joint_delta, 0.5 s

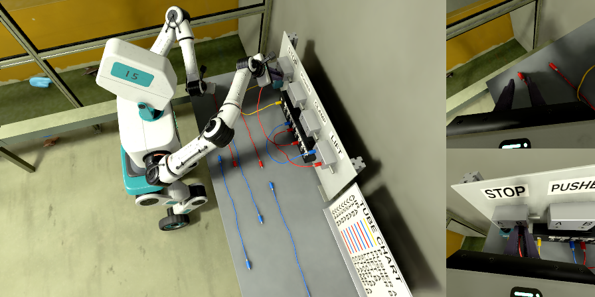R joints 127 0 -110 65 -80 58 74, 638 90 1068, 66 24 -71, 2 -95 -30, 13. L joints 136 24 -119 136 -77 98 161, 336 248 913, 28 61 -74, 90 -43 0, 34. Torso joints 229. Base. Camera 226 -708 2109, 8 44 -90, 97 -24 -3

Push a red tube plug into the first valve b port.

R501502497508496497507487 L484503463495468484516497 T501 B500500500
